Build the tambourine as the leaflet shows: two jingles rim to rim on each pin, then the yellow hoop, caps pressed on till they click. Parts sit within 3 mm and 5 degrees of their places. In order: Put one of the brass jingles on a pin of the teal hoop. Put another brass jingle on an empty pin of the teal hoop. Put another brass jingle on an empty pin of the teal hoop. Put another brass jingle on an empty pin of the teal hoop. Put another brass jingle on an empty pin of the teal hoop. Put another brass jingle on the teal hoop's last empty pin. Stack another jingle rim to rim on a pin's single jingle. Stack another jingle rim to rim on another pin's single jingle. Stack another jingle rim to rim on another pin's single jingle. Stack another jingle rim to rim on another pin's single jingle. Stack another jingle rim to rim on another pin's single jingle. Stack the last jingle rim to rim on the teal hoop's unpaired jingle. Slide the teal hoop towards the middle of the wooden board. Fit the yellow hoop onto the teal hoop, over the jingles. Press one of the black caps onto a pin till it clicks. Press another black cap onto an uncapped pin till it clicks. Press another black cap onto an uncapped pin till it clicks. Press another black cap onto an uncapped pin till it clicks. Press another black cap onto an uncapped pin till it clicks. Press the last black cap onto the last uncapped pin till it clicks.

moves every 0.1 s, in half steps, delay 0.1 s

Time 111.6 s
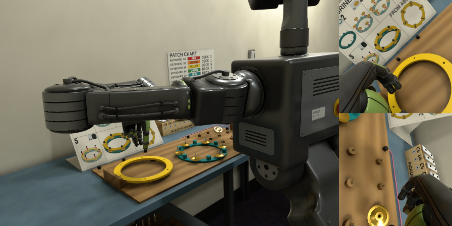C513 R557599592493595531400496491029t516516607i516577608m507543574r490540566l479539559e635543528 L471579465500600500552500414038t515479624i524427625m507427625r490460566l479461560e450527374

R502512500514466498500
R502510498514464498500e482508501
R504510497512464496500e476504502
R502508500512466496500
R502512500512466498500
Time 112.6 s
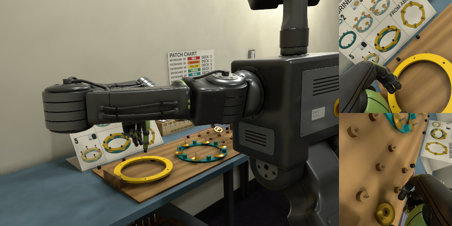C513 R557605593478588542419506442029t516516607i516577608m507543574r490540566l479539559e626548528 L471579465500600500552500414038t515479624i524427625m507427625r490460566l479461560e450527374

R506522499500500498500
R502526500
R498520502
hold
R502500500
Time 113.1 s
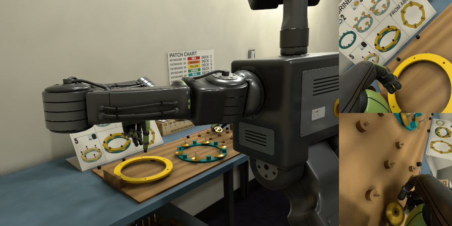C513 R557610593478588541419507442029t516516607i516577608m507543574r490540566l479539559e623550527 L471579465500600500552500414038t515479624i524427625m507427625r490460566l479461560e450527374

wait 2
Rt501505500i501495500
hold
Ri501495500
Rt500503500i500495500
Rt500500499i500498499
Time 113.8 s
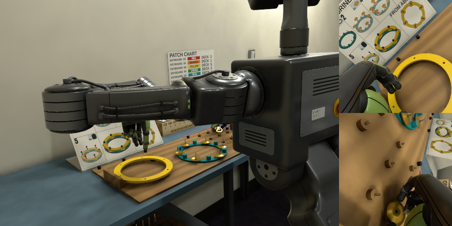C513 R557610593478588541419507442023t517520607i517573608m507543574r490540566l479539559e622550527 L471579465500600500552500414038t515479624i524427625m507427625r490460566l479461560e450527374

Rt499502499i500496498m500500498r500500498l500500499
Rt500502499m500500497r500500497l500500497
Rt500504499m500500497
Ri500496499m500500497r500500497
Rt500504499m500500497r500500497l500501498
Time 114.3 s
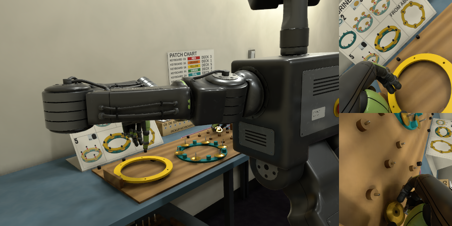C513 R557610593478588541419507442022t517520607i517571607m507543571r490540564l479539557e622550527 L471579465500600500552500414038t515479624i524427625m507427625r490460566l479461560e450527374

Ri501495499m500500497
Rt500503499i500496499l500500499
Rt500501500i500499500m500500501r500500501l500499501
Rt500499500i500501500m500500502
Rt498497500i500503500
Rt499495500i500505500
